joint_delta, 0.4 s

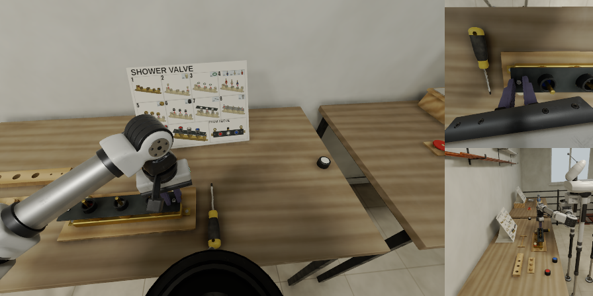R joints -91 91 74 143 77 99 114, 508 96 98, 1 0 -100, -21 98 0, 16. Torso joints 585. Base. Head -6 47. Camera 249 -8 557, 68 -7 -73, -10 -100 0

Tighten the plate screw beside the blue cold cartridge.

R493532510501494470209500 B500500500
